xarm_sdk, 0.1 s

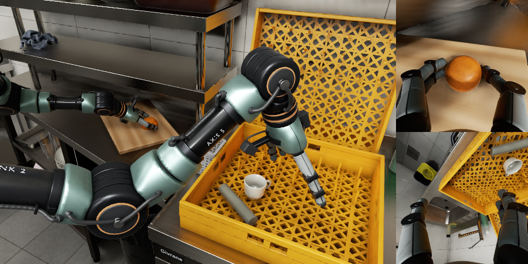R 704 -236 1189, 38 0 -93, 0 100 0, 126, tips 0 -75 146, 12 74 147, -12 74 147. L 524 521 922, 71 33 -63, 34 -93 -10, 67, tips 0 46 146, 12 -37 147, -12 -40 147. Camera 371 -637 1584, 26 81 -53, 95 -30 0
right.set_servo_cartesian([703.6, -236.2, 1188.9, -179.8, 22.3, -180.0])
right.set_gripper_position(850)
right.move_thumb(0.0, -74.9, 145.6)
right.move_index(11.5, 73.6, 146.7)
right.move_middle(-11.5, 73.6, 146.7)
left.set_servo_cartesian([523.8, 521.2, 922.1, -171.0, -50.5, 13.2])
left.set_gripper_position(453)
left.move_thumb(0.0, 45.6, 145.6)
left.move_index(11.5, -37.0, 146.9)
left.move_middle(-11.5, -40.3, 146.8)

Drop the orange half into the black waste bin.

right.set_servo_cartesian([703.7, -235.9, 1189.2, -179.7, 22.3, -179.9])
left.set_servo_cartesian([522.5, 522.0, 921.7, -170.6, -50.3, 13.0])
left.set_gripper_position(438)
left.move_thumb(0.0, 43.8, 145.6)
left.move_index(11.5, -34.3, 146.4)
left.move_middle(-11.5, -34.8, 146.3)
